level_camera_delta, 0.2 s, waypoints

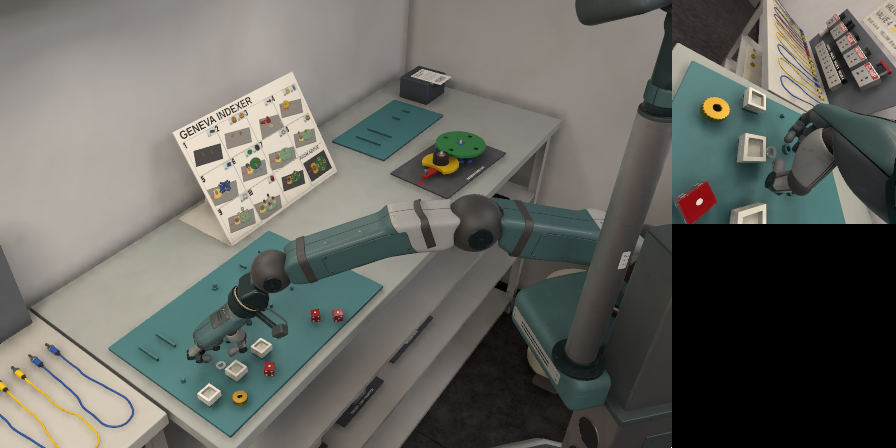R -229 936 822, -5 99 16, -95 1 -30, 17, tips 17 24 106, 17 69 107, 7 43 74. Base. Camera 960, 0 60 80, 100 1 0

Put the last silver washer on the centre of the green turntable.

R500501500500500500500t500500500i500500500m500500499 B500500500
